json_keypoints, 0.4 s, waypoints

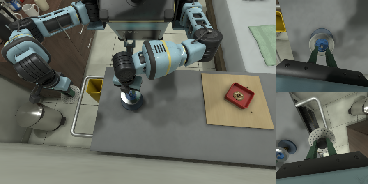R 547 -296 161, 0 0 -100, -12 -99 0, 29. L 514 -19 130, 0 0 -100, 21 98 0, 25. Base. Camera 763 59 709, -39 -6 -92, -5 100 -5
{"right": {"points": [547.4, -296.2, 281.3, 550.1, -272.1, 161.2, 544.1, -320.5, 161.3]}, "left": {"points": [513.9, -18.5, 249.7, 518.6, 3.5, 129.7, 509.2, -40.8, 129.8]}, "base": [0.0, 0.0, 0.000]}

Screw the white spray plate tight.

{"right": {"points": [547.4, -296.2, 281.4, 548.3, -286.4, 161.4, 545.9, -306.3, 161.4]}, "left": {"points": [514.0, -17.6, 261.5, 518.6, 4.3, 141.5, 509.2, -39.9, 141.6]}}
